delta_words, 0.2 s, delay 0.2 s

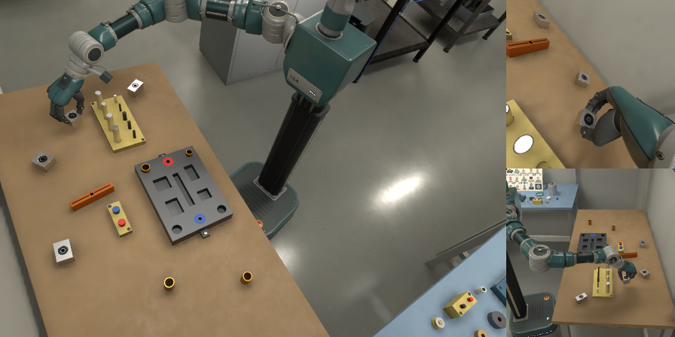R -380 901 729, 1 100 0, -62 0 -79, 30, tips 15 24 124, 23 69 125, 6 70 125, -10 41 59, -21 40 53. Base. Camera 980, 18 81 55, 98 -21 0

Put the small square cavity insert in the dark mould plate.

R right 76 up 53 near 37 cw 4 close 15t502528491i499487496m500486495r500500498l500501499 B500500500
